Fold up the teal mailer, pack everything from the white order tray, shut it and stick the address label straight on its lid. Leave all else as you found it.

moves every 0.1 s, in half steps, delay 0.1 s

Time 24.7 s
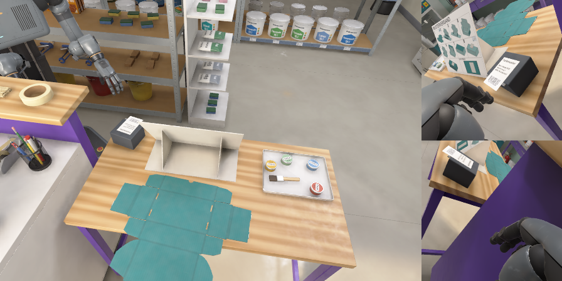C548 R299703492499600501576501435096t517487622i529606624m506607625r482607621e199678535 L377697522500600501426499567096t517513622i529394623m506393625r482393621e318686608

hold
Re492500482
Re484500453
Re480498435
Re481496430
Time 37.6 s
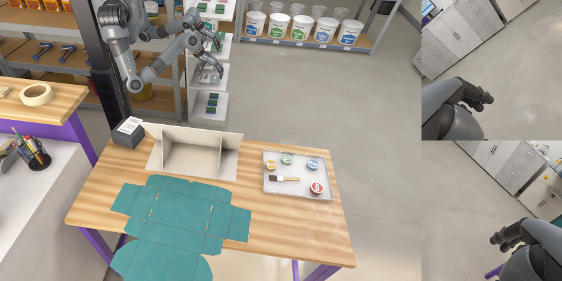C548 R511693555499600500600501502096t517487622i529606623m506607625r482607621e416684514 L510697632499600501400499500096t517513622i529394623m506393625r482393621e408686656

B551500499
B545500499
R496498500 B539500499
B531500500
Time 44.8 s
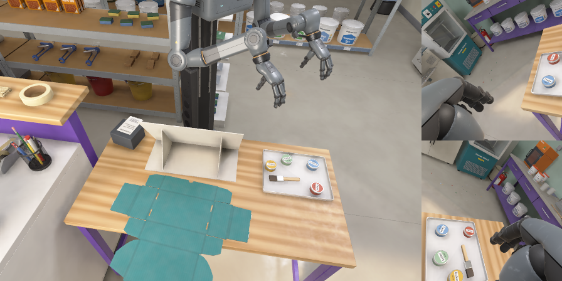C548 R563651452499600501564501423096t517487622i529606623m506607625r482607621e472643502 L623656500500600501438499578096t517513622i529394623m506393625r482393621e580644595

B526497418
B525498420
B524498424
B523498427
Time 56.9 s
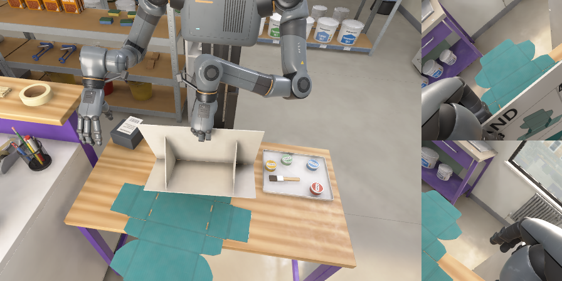C548 R418650400500600501488501401096t517487622i529606623m506607625r482607621e425636506 L497652399505595531514468594000t517463624i524449625m506449624r487450621e580629435

L547500467
L559500463500502500500
L560500466
L559498467500502500500
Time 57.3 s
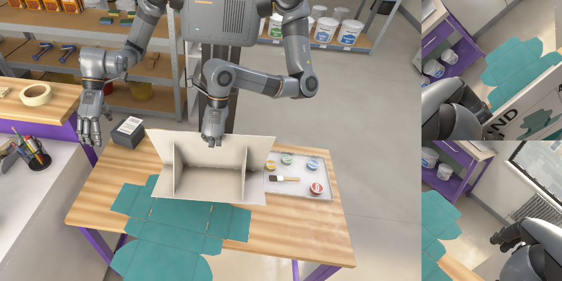C548 R418651400501600501488501401096t517487622i529606623m506607625r482607621e425636506 L507653392506595531514468594000t517463624i524449625m506449624r487450621e586628436

L556498468
L555498465500502500500
L556498464
L556498464
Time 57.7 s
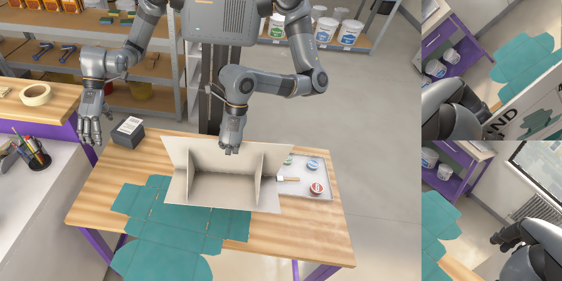C548 R418650400501600501488501401096t517487622i529606623m506607625r482607621e425636506 L519653385506595531516468594000t517463624i524449625m506449624r487450621e595626438

L558500465501502498500
L560500466
L560500466e535482504
L558500465500502500500
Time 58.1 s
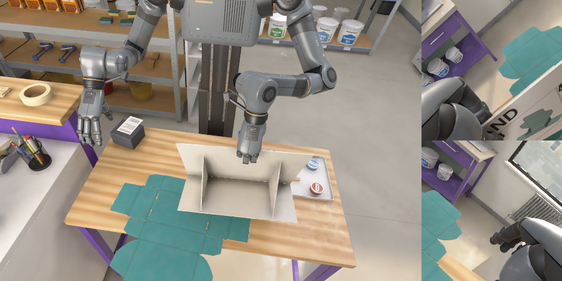C548 R418650400500600501488501401096t517487622i529606623m506607625r482607621e425636506 L533653377507595532517468593000t517463624i524449625m506449624r487450621e601624439

L560500466t507466483m500506497
L565502473
L570502481
L574502485
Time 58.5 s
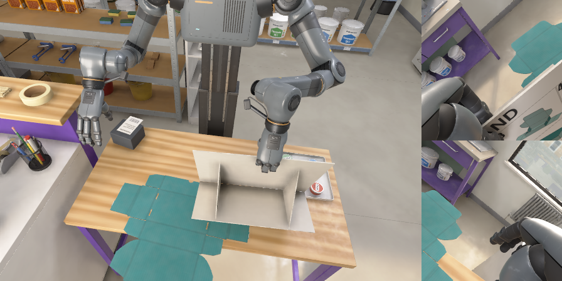C548 R418651400501600501488501401096t517487622i529606623m506607625r482607621e425637506 L546654370507595532518468593000t518463624i524449625m506449624r487450621e608620441

L575502486
L574500488
L576500489
L579502488
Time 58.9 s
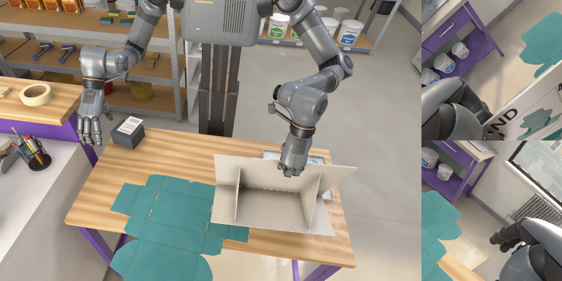C548 R418650400500600501488501401096t517487622i529606623m506607625r482607621e425637506 L563654367507595531518468593000t518463624i524449625m506449624r487450621e616617446

L579502488
L578502490
L575504491
L576504489
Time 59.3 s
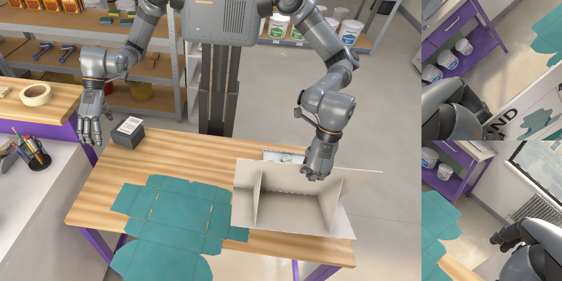C548 R418650400500600501488501401096t517487622i529606623m506607625r482607621e425637506 L580655365507595532518468593000t518463624i524449625m506449624r487450621e622614451

L578504490
L577502487
L578502486
L578500486
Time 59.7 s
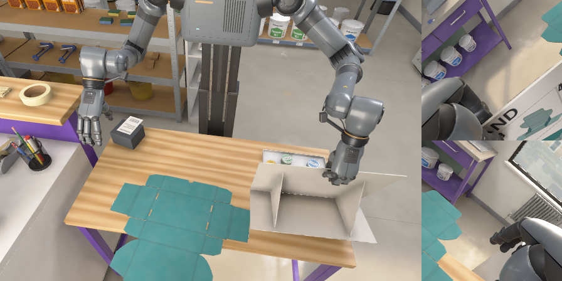C548 R418650400500600501488501401096t517487622i529606623m506607625r482607621e425637506 L598657362507595532518468593000t518463624i524449625m506449624r487450621e626611454

L576502489
L562512493
L544524496
L535528495
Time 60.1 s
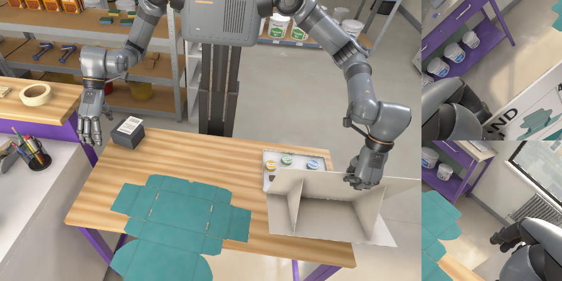C548 R418650400500600501488501401096t517487622i529606623m506607625r482607621e425637506 L613659360507595532518468593000t518463624i524449625m506449624r487451620e627608455

L534526494
L529526494
L524526495
L513524498
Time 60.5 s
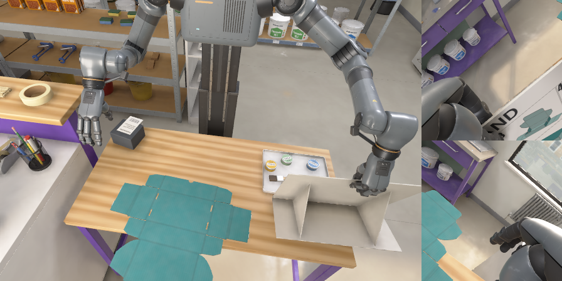C548 R418650400500600501488501401096t517487622i529606623m506607625r482607621e425637506 L620666358507595532518468593000t518463624i524449625m506449624r487450620e627609454

L503522499
L498524499
L497524498
L498518492
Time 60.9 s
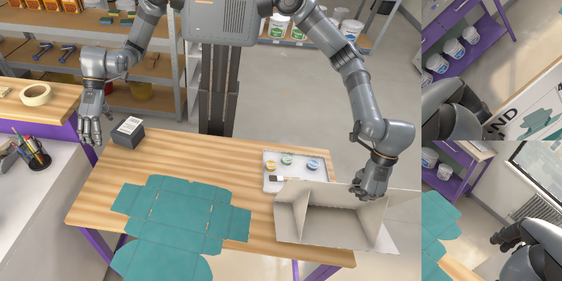C548 R418650400500600501488501401096t517487622i529606623m506607625r482607621e425637506 L621672358507595532518468593000t518463624i524449625m506449624r487450620e625611454

L499514483501500498500
L500510477503498499500
L498510476503498499500
L498508476503498499500
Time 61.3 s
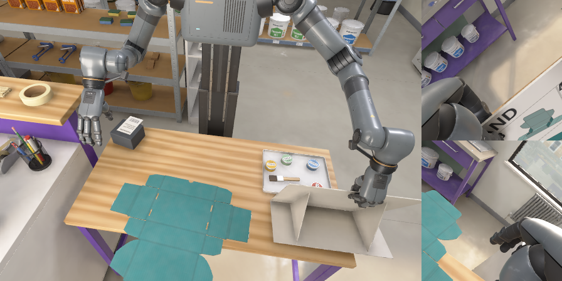C548 R418650400500600501488501401096t517487622i529606623m506607625r482607621e425637506 L621675354506594533517466593000t518463624i524449625m506449624r487450621e622612449

L497508477503498499500
L497508477
L497510477502500497500
L498510480504500498500
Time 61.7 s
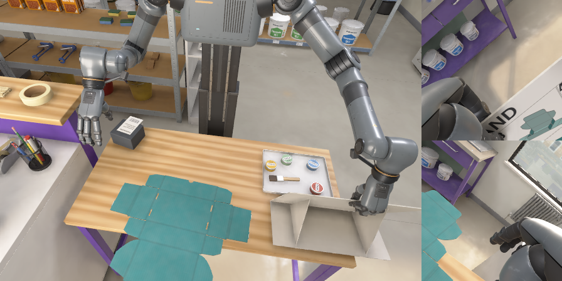C548 R418650400500600501488501401096t517487622i529606623m506607625r482607621e425637506 L620677349506593535516464592000t518462624i524449625m506449624r487449621e618612442

L497508482
L498508480501498498500
L498508480501498498500
L498504487
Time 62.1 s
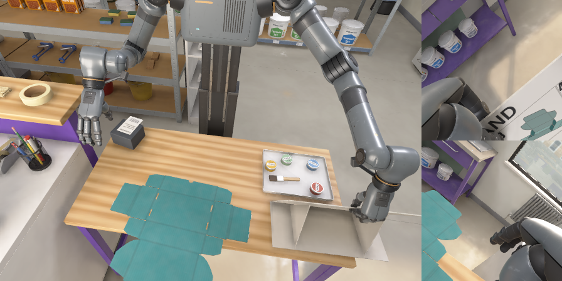C548 R418650400500600501488501401096t517487622i529606623m506607625r482607621e425637506 L620680344507592538515462591000t518462623i524449625m506449624r487449621e613611436

hold
hold
L502502501500500500500t504474489i499515494m500505498r500504498
Lt501491497i500505498m500502499r500501499
Lt500501500i500499500m500499500r500499500
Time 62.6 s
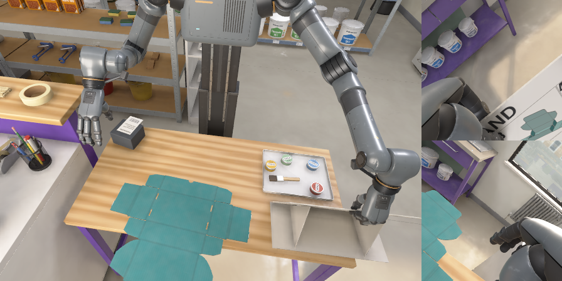C548 R418650400500600501488501401096t517487622i529606623m506607625r482607621e425637506 L620680343507592538515462591000t518463624i524449625m506449625r487449621e611610433

Lt500501500i500499500m500499500r500499500
Lt500502500i500499500m500498500r500498500
L500500500t500502500i500498500m500497500r500497500
Lt500505500i501493500m500493500r499493500
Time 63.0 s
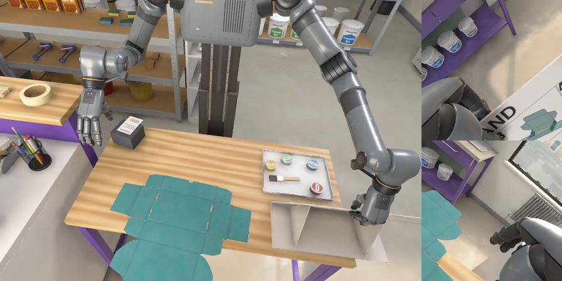C548 R418650400500600501488501401096t517487622i529606623m506607625r482607621e425637506 L620680343507592538515461591001t517465624i524447625m506447625r487448621e611610433

Lt500510500i501486500m500489500r499493499
Lt500514500i502484500m500488500r499489500
Lt500516500i502484500m500487500r499487500
Lt500514500i501485500m500486500r498483501
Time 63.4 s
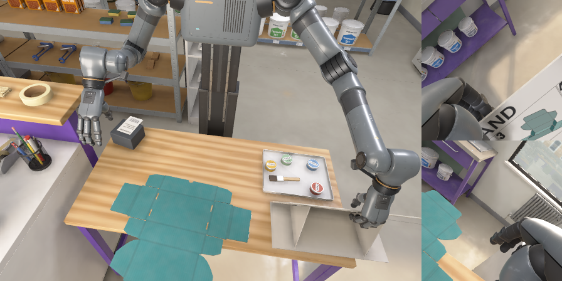C548 R418650400500600501488501401096t517487622i529606623m506607625r482607621e425637506 L620680343507592538515461591022t517474624i525435625m506437625r486439621e611610433

Lt500508500m500487500r499486500
Lr499490500
hold
hold
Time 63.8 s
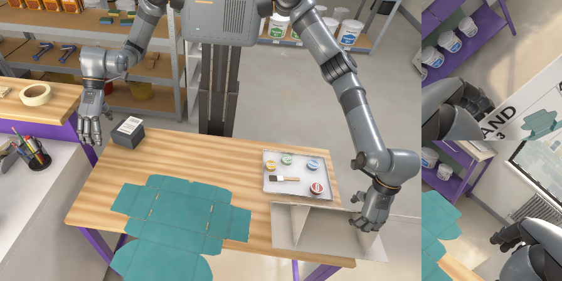C548 R418650400500600501488501401096t517487622i529606623m506607625r482607621e425637506 L620680343507592538515461591049t517487624i526421625m506421625r485422621e611610433

hold
Lt500499500
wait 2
L500478493
L499454483
L496446479
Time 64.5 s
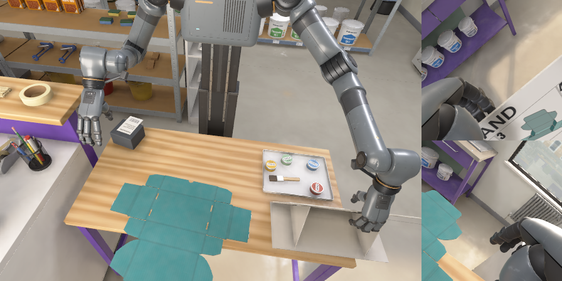C548 R418650400500600501488501401096t517487622i529606623m506607625r482607621e425637506 L620678343507592538515461591050t517486624i527420625m506420625r484420621e611610433

R500500500 L492450482
R506502501500502500500 L483454490497502501500
R514502504 L469460498495506501500
R525504508500504500500 L449472516489508503500e530510539
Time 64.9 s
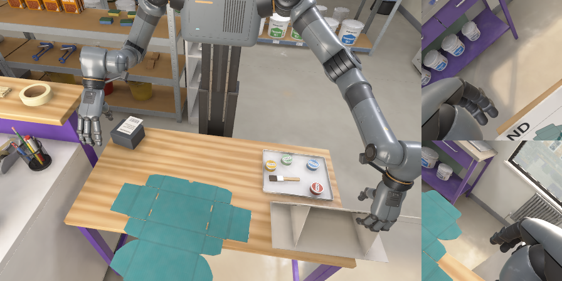C548 R419651400500600501487501401096t517487622i529606623m506607625r482607621e425637506 L617667339507593537516463591050t517486624i527420625m506420625r484420621e611606431

R533506510500508500500 L430480528485510505500
R538506511499508502500 L419484536484514504500
R539506509500508500500 L416484536484514504500
R539508509500506500500 L413488532485514505500
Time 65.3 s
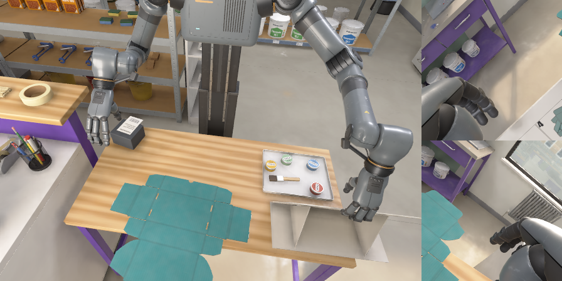C548 R425652402500600500483500402096t517487622i529606623m506607625r482607621e429638508 L603662343508596526524473593050t517486624i527420625m506420625r484420621e618610441

R537510508500504500500 L413492530488516505500
R541512506 L407496524491518507500
R543514507500502500500 L400500520494520506500
R544514505 L399504517498522503500
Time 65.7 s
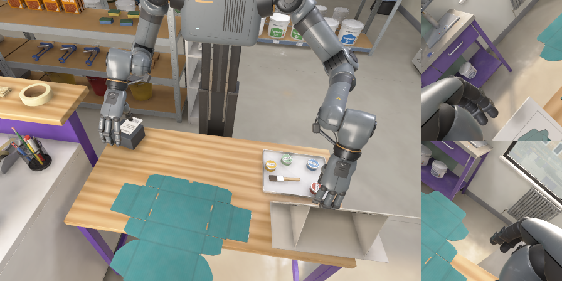C548 R434654403500600501479501402096t517487622i529606623m506607625r482607621e433639510 L584660349507599515536483592050t517486624i527420625m506420625r484420621e619615448

R544514505 L399504517498522503500
R544514505 L398504519495522504500
R544514508 L398502519495522504500
R543514509 L399502517495522504500
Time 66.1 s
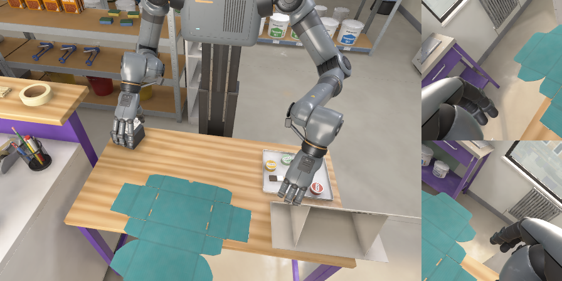C548 R444657404500600500478500402096t517487622i529606623m506607625r482607621e437641511 L561661353507599511551487585050t517486624i527420625m506420625r484420621e614619446

R543512509 L400504515495522504500
R543514509 L400504515497522505500
R543514507 L402506516497522505500
R543514507 L404506517495522504500
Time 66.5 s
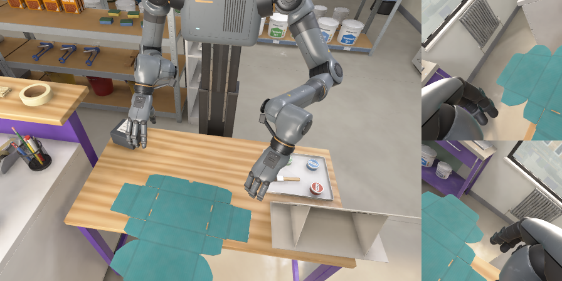C548 R453660407500600500478500402096t517487622i529606623m506607625r482607621e440641513 L539662357505600507565491575050t517486624i527420625m506420625r484420621e606622442

R543514507 L404504520495522504500
R543514507 L402502521495522504500
R543514507 L401502518495522504500
R542514508 L402504516495522504500
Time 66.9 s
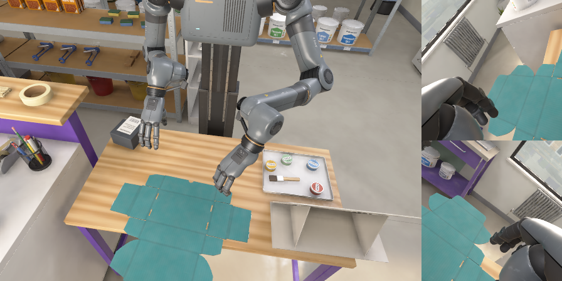C548 R463663408500600500478500402096t517487622i529606623m506607625r482607621e444642514 L518663361504600503577495563050t517486624i527420625m506420625r484420621e597624437

R538512506 L409504516495520504500
R523506504 L445502511498512503500
R508502502 L484500504499504502500
hold
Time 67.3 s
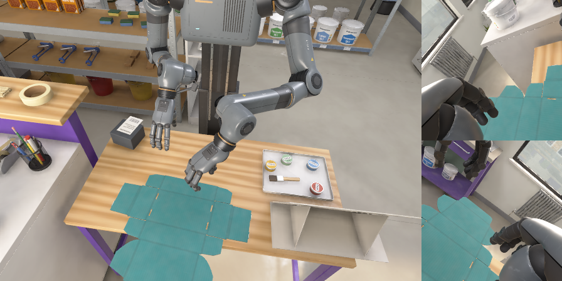C548 R470665409500600500478500402096t517487622i529606623m506607625r482607621e447643515 L499663364502600500585498552050t517486624i527420625m506420625r484420621e587625433

hold
hold
hold
R500502500 L500504500
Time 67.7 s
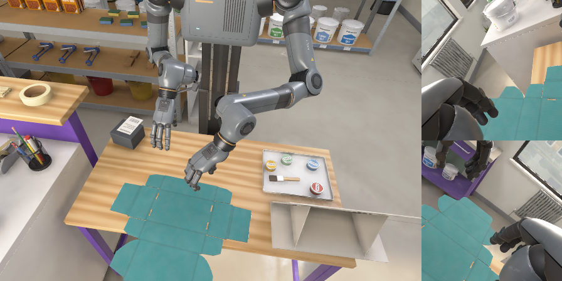C548 R471665409500600500478500402096t517487622i529606623m506607625r482607621e447643515 L500663364501600500585499552050t517486624i527420625m506420625r484420621e587625433

R500510500e493512496 L500510500e501510498
R500522500e493526496 L500522500e502522497
R500532500e499536497 L500532500e501534498
R501540498e502540501 L500540500e500540500
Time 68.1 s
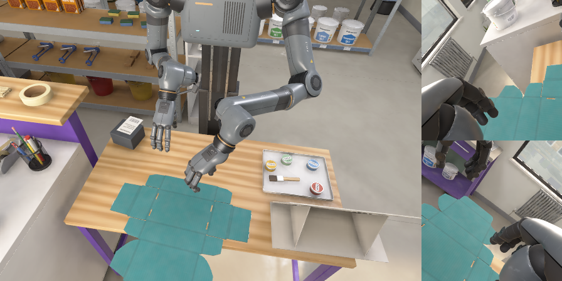C548 R471668409500600500478500402096t517487622i529606623m506607625r482607621e446645514 L500666364501600500585499552050t517486624i527420625m506420625r484420621e587627433

R500550500e501540503 L500550500e499544502
R500552500e500540504 L500552500e499544502
R499546502e499540502 L500546500e499542502
R500540500e500540500 L500540500e500540500
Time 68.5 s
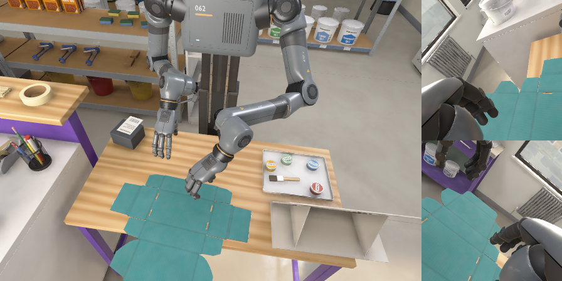C548 R471679409500600500478500402096t517487622i529606623m506607625r482607621e447654515 L500677364501600500585499552050t517486624i527420625m506420625r484420621e587637433

R500536500e501540498 L500536500e500540500
R500538500e500540500 L500538500e500540500
R500540500e500540500 L500540500e500540500
R500540500e500540500 L500540500e500540500
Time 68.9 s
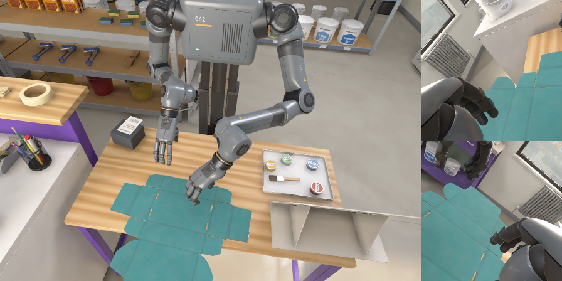C548 R471687409500600500478500402096t517487622i529606623m506607625r482607621e447663515 L500686364501600500585499552050t517486624i527420625m506420625r484420621e587646433

R500538500e500540500 L500538500e500540500
R502540501e500540500 L502540501e500540500
R502540501e500540500 L502540501e500540500
R500538500e500540500 L500538500e500540500
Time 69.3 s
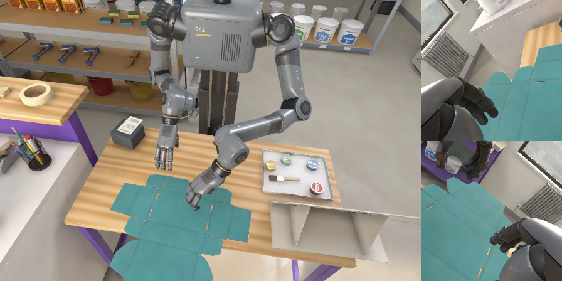C548 R471696409500600500478500402096t517487622i529606623m506607625r482607621e447672515 L500695364501600500585499552050t517486624i527420625m506420625r484420621e587654433

R500538500e500540500 L500538500e500540500
R500538500e500540500 L500538500e501540498
R500540500e500540500 L500540500e501540498
R500540500e500540500 L499540502e500540500
